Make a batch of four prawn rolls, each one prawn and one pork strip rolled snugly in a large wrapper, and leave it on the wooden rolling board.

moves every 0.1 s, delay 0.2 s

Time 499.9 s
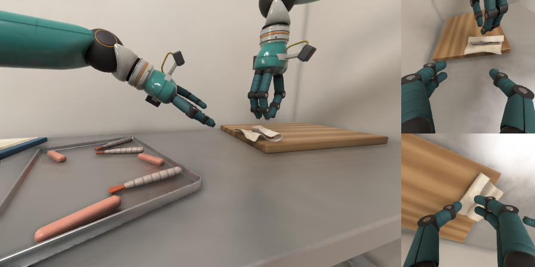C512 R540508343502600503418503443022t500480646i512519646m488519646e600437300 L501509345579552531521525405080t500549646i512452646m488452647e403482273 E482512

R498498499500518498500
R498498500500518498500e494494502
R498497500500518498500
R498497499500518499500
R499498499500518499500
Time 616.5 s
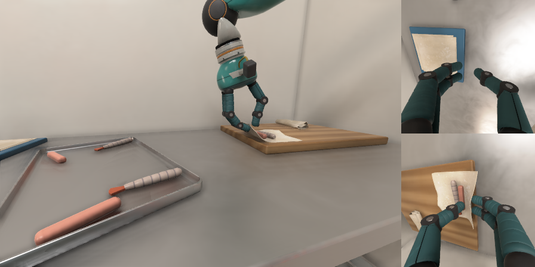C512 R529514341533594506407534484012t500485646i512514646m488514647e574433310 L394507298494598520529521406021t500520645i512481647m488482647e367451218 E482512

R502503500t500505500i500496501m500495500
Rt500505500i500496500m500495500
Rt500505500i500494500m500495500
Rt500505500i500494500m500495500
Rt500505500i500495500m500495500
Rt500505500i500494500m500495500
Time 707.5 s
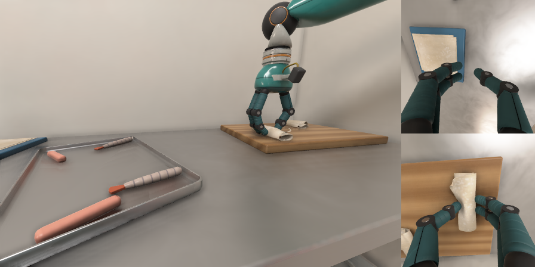C512 R543518344500600500402500479025t500478645i512520646m488521646e602445302 L394506299494598520529521406021t500520645i512481647m488482647e367451219 E482512

R501500502t500501499
R502499505
R504499508
R505500509t500501500
R505500510
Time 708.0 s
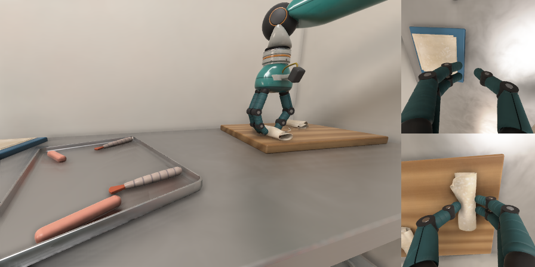C512 R544518346500600500402500479025t500478645i512520646m488521646e602445302 L394506299494598520529521406021t500520645i512481647m488482647e367451219 E482512

R505499511
R506499511
R506500511m500499500
R505500511
R505500511
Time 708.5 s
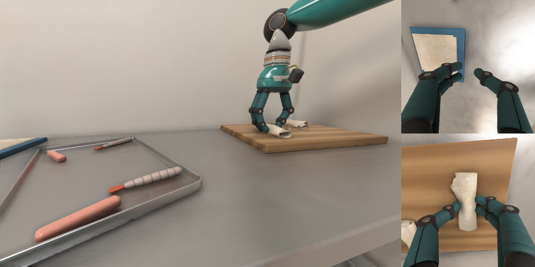C512 R547518352500600500402500479024t500479646i512520646m488521647e601446303 L394506299494598520529521406021t500520645i512481647m488482647e367451219 E482512

R506500510
R506500510
R506500511
R505500511
R505500510
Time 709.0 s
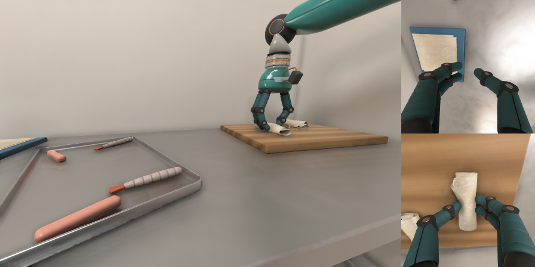C512 R550518358500600500402500479024t500479646i512520646m488521647e600447304 L394506299494598520529521406021t500520645i512481647m488482647e367451219 E482512

R506500510e496498502
R506500510
R505500509
R505500510
R505500511
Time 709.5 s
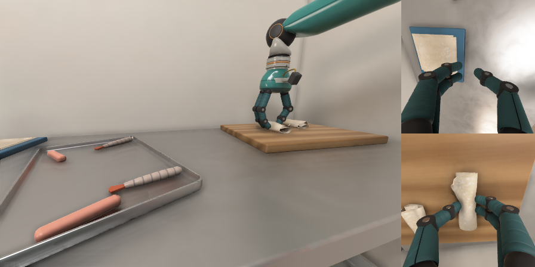C512 R553518363500600500402500479024t500479646i512520646m488520647e598447305 L394506299494598520529521406021t500520645i512481647m488482647e367451219 E482512

R505500511
R505501511
R505501511
R504500511
R504499511
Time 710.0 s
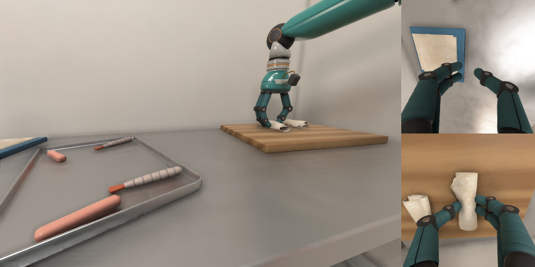C512 R556518369500600500402500479024t500479646i512520646m488520647e596448307 L394506299494598520529521406021t500520645i512481647m488482647e367451219 E482512

R505500511
R505501511
R506501511
R506501510
R505502509
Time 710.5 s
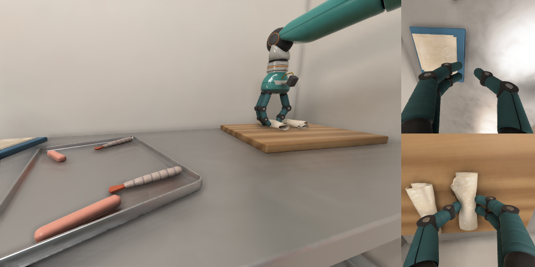C512 R558518376500600500402500479024t500479646i512520646m488520647e592450310 L394506299494598520529521406021t500520645i512481647m488482647e367451219 E482512

R505502508
R505501506
hold
hold
hold
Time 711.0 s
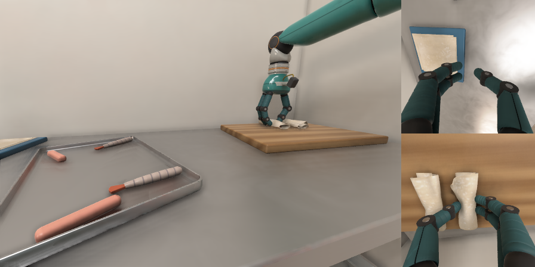C512 R561518379500600500402500479025t500479646i512520646m488521647e591451311 L394506299494598520529521406021t500520645i512481647m488482647e367451219 E482512

R500502501
Rt500497500i500503500m500503500
Rt500493500i500507500m500506500
Rt500493500i500507500m500507500
Rt500493500
Rt500495500i500503500
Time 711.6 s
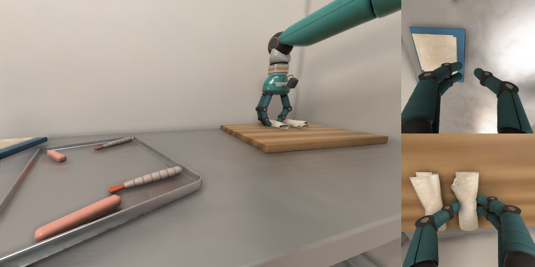C512 R561518379500600500402500479034t500474645i512525647m488525647e590451311 L394506299494598520529521406021t500520645i512481647m488482647e367451219 E482512

Rt500496500
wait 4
Rt500501500
Rt500502500
hold
Rt500502500
hold
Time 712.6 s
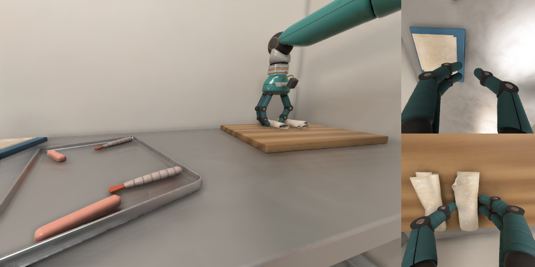C512 R561518379500600500402500479041t500469645i512528646m488528647e590451311 L394506299494598520529521406021t500520645i512481647m488482647e367451219 E482512

hold
R500498500t500497500i500504500m500504500
R501494500t500496500
R501489500m500503500
R501486500
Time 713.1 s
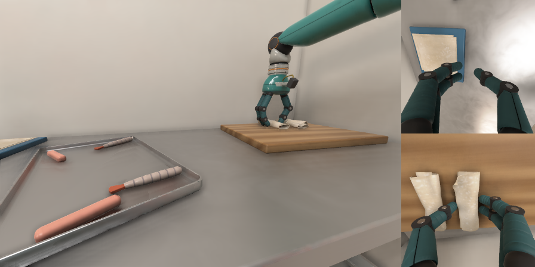C512 R561518379500600500402500479042t500470645i512529646m488529647e590451311 L394506299494598520529521406021t500520645i512481647m488482647e367451219 E482512

R501485499
R501485497e501490497
R501485496
R501486497
R501487498
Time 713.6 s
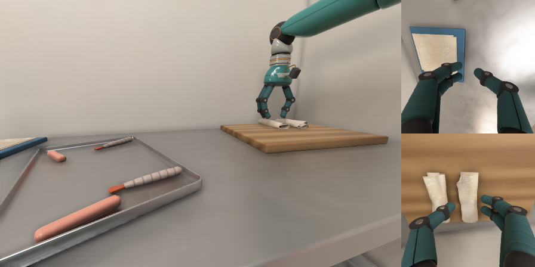C512 R561510378500600500402500479047t500467645i512531646m488531647e591447309 L394506299494598520529521407021t500520645i512481647m488482647e367450219 E482512

R501486498
R502488498
R502492499
R501496500
hold
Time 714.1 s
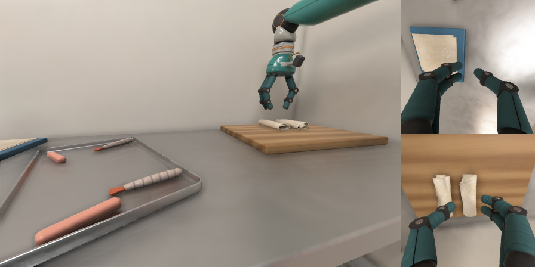C512 R562504377500600500402500479047t500467645i512531646m488531647e592446308 L394507298494598520529521406021t500520645i512481647m488482647e367451218 E482512

hold
L499502502
L498504504499499500500
L498507507
L497509508498500499500
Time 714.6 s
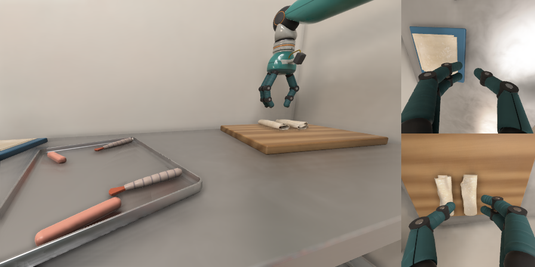C512 R562503377500600500402500479047t500467645i512531646m488531647e592445308 L393508299494598519529520407021t500520645i512481647m488482647e367451219 E482512

L497510508498500499500
L497511508498499500500
L498512507498499500500
L499512506
L499513505499500499500
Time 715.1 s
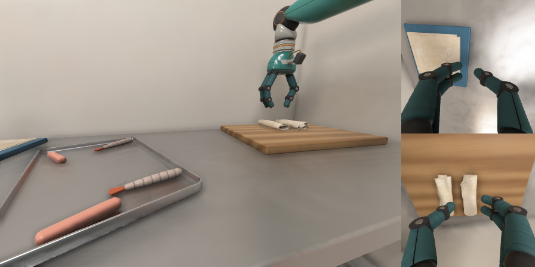C512 R562503377500600500402500479047t500467645i512531646m488531647e592445308 L392514304495599515530516406021t500520645i512481647m488482647e367454225 E482512

L498513504
L499510503499500500500
L500507502
hold
L500501500
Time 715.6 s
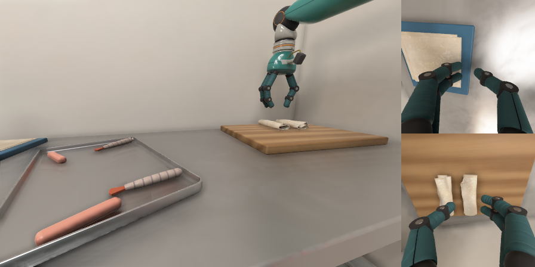C512 R562503377500600500402500479047t500467645i512531646m488531647e592445308 L391519306495599514530514406021t500520645i512481647m488482647e368456228 E482512

hold
hold
L499502500
L498504500
L499504499
L500504499
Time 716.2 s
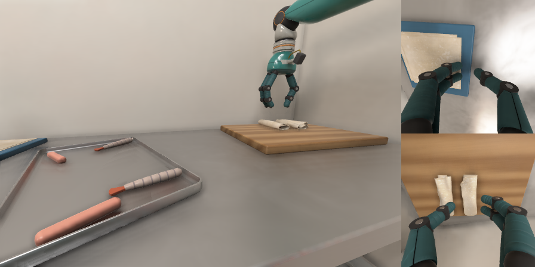C512 R562503377500600500402500479047t500467645i512531646m488531647e592445308 L391520306495599514531515406021t500520645i512481647m488482647e368456228 E482512

hold
hold
L500501499
L500501497
L501501495
L501501494
